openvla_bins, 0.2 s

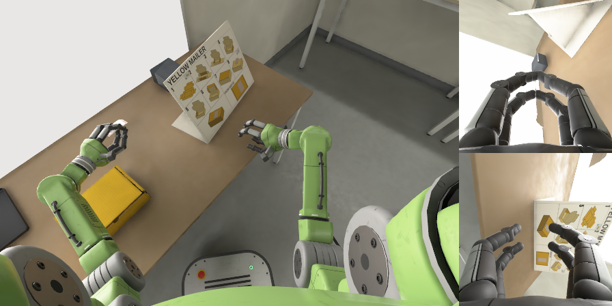R 67 -57 794, -66 -10 75, -54 -63 -56, 44, tips 18 -30 147, 18 30 146, -18 30 147, -18 -30 147. L -370 -80 754, 33 -71 62, 26 70 66, 0, tips 18 7 143, 18 -2 142, -18 -5 143, -18 5 143. Base. Camera 1533, 0 -49 -87

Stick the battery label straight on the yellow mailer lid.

128 129 126 128 128 128 90 128 128 128 128 128 128 128 128 128 128 128 128 128 129 127 128 128 128 0 128 128 128 128 128 128 128 128 128 128 128 128 125 132 142
